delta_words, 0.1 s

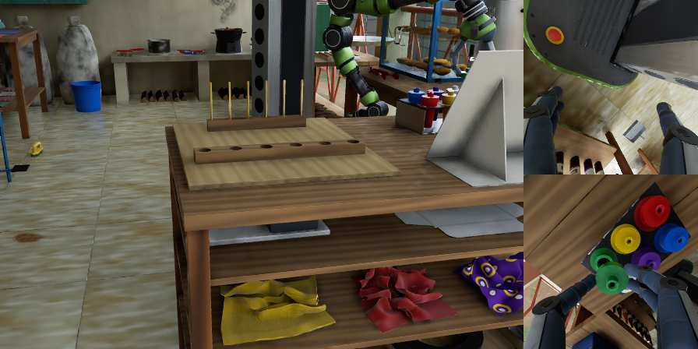R 578 219 1492, -5 100 3, -93 -6 37, 38, tips 0 -27 145, 12 26 146, -12 28 146. L 350 655 2241, -34 91 23, -76 -41 51, 126, tips 0 75 145, 12 -74 147, -12 -74 146. Base. Camera 1179, 0 33 94, 100 -1 0

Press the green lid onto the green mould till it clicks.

R right 13 down 4 near 2 tipnear 1 cw 3 tipright 3 close 15t500511497i500491498m500489498 L right 0t500500500i500500500m500500500 B500500500
